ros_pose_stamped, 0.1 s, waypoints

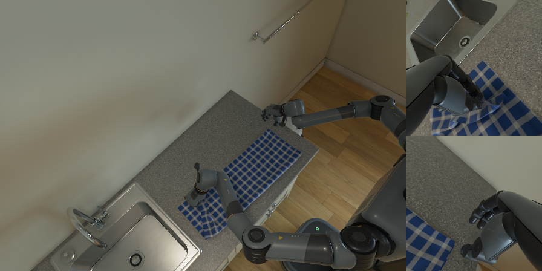R 662 -165 1009, 0 0 -100, 100 1 0, 41, tips 17 18 124, 26 75 125, 6 75 124, -15 75 121. L 660 387 978, -4 -20 -98, -21 -96 21, 0, tips 14 -38 124, 24 -50 125, 6 -45 63, -14 -43 56. Camera 250 567 2276, 42 -30 -86, -71 -70 -11
right_pose: {position: {x: 0.6623, y: -0.1652, z: 1.0088}, orientation: {x: -0.704, y: -0.710, z: 0.002, w: 0.000}}
right_gripper: {position: 0.0406}
right_thumb: {thumb_x: 0.0169, thumb_y: 0.0181, thumb_z: 0.1238}
right_index: {index_x: 0.0261, index_y: 0.0749, index_z: 0.1245}
right_middle: {middle_x: 0.0056, middle_y: 0.0753, middle_z: 0.1243}
right_ring: {ring_x: -0.0151, ring_y: 0.0752, ring_z: 0.1209}
left_pose: {position: {x: 0.6601, y: 0.3866, z: 0.9777}, orientation: {x: 0.989, y: -0.105, z: -0.008, w: 0.103}}
left_gripper: {position: 0.0000}
left_thumb: {thumb_x: 0.0141, thumb_y: -0.0384, thumb_z: 0.1243}
left_index: {index_x: 0.0237, index_y: -0.0501, index_z: 0.1248}
left_middle: {middle_x: 0.0056, middle_y: -0.0452, middle_z: 0.0634}
left_ring: {ring_x: -0.0135, ring_y: -0.0425, ring_z: 0.0562}

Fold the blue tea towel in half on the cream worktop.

right_pose: {position: {x: 0.6616, y: -0.1652, z: 1.0093}, orientation: {x: -0.704, y: -0.710, z: 0.002, w: 0.000}}
right_gripper: {position: 0.0409}
right_thumb: {thumb_x: 0.0168, thumb_y: 0.0182, thumb_z: 0.1238}
right_index: {index_x: 0.0261, index_y: 0.0747, index_z: 0.1249}
right_middle: {middle_x: 0.0056, middle_y: 0.0753, middle_z: 0.1242}
right_ring: {ring_x: -0.0153, ring_y: 0.0752, ring_z: 0.1208}
left_pose: {position: {x: 0.6634, y: 0.3982, z: 0.9770}, orientation: {x: 0.988, y: -0.134, z: 0.000, w: 0.079}}
left_thumb: {thumb_x: 0.0179, thumb_y: -0.0514, thumb_z: 0.1204}
left_index: {index_x: 0.0228, index_y: -0.0376, index_z: 0.1200}
left_ring: {ring_x: -0.0133, ring_y: -0.0418, ring_z: 0.0569}
